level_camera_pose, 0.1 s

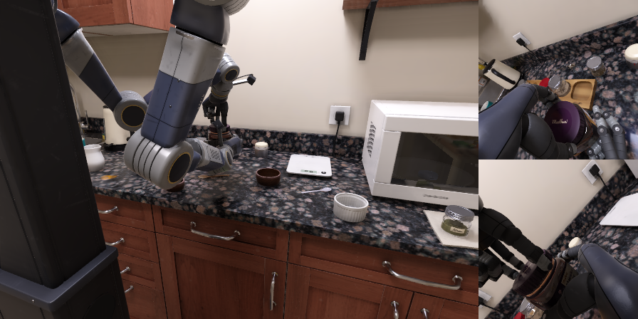R -69 267 935, -50 9 86, 86 0 50, 96, tips 15 -12 123, 24 106 124, 6 106 125, -10 40 65, -21 39 59. L -75 214 938, -1 100 2, 40 2 -92, 68, tips 18 -8 125, 24 -91 125, 6 -90 125, -10 -43 55, -22 -42 51. Base. Camera 409, 0 35 94, 100 1 0
R483567484450509586586500550096t500500500i500500500m500500500r500500500l500500500 L481554484499600502540502408068t500500500i500500500m500500500r500500500l500500500 B500500500

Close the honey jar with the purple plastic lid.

R482567484450509586586500550096t500500499r499500501l500500501 L481553484499600501540501408053t500462493i498521499m500518497l501501501
